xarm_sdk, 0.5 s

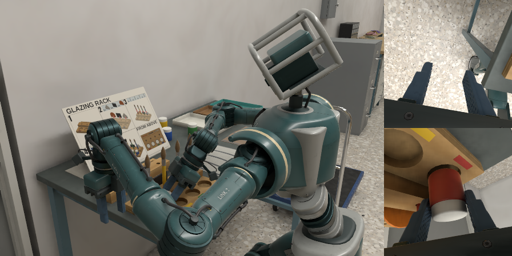R 295 279 70, 32 52 -79, -85 52 0, 47. L 290 481 135, 0 0 -100, 1 -100 0, 44. Base. Camera -287 925 614, 56 -75 -35, -80 -60 -1
right.set_servo_cartesian([294.9, 278.5, 70.1, -180.0, 38.0, -121.6])
right.set_gripper_position(360)
left.set_servo_cartesian([289.5, 480.9, 135.1, 179.9, 0.1, 0.3])
left.set_gripper_position(340)
base.move(0.0, 0.0, 0.0)

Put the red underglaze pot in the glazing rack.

right.set_servo_cartesian([294.5, 277.2, 57.8, -180.0, 38.0, -121.6])
right.set_gripper_position(324)
base.move(-0.1, 0.0, 0.0)
